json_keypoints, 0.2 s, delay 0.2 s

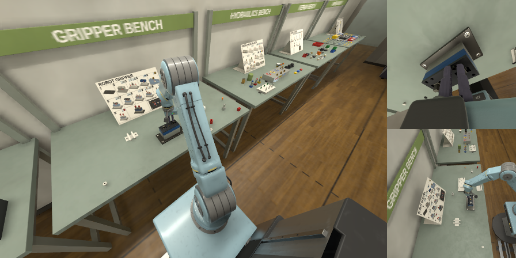R 572 -127 98, 0 0 -100, -42 -91 0, 10. Base. Camera 2 135 665, 54 -42 -73, -62 -78 0
{"arm": {"points": [572.5, -127.0, 218.0, 578.5, -113.4, 98.0, 565.8, -140.4, 98.0]}, "base": [0.0, 0.0, 0.000]}

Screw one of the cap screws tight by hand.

{"arm": {"points": [568.1, -126.0, 216.3, 559.7, -107.3, 96.3, 577.1, -144.5, 96.3]}}
